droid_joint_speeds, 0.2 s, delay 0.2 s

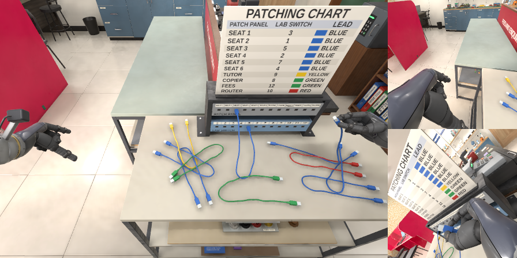R joints 72 59 -52 41 129 -86 -4, 518 -453 1089, 14 99 -7, 99 -14 -1, 3, tips 16 34 124, 16 57 125, 7 45 63, -10 43 56, -22 41 51. L joints 95 53 -68 114 59 -74 46, 457 367 1061, 28 -45 -85, -85 -53 0, 72, tips 15 12 123, 15 -106 124, 6 -44 74, -10 -40 66, -21 -39 60. Torso joints 633. Base. Head 0 47. Camera 113 -1 1494, 68 0 -73, 0 -100 0

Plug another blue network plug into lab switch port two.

[0.28, -0.01, 0.08, 0.76, -0.02, 0.61, 0.74, 1.00, 0.000, -0.010, 0.000, 0.000, 0.000, 0.000, 0.000, 0.000, 0.000, 0.000, 0.000, 0.000, 0.000, 0.000, 0.000, -0.02, 0.02, 0.02, 0.00, 0.01, -0.01, 0.02, 0.25, 0.000, 0.000, 0.000, 0.000, 0.000, 0.000, 0.000, 0.000, 0.000, 0.000, 0.000, 0.000, 0.000, 0.000, 0.000, -0.007, 0.000, 0.000, 0.00, 0.00, 0.00]
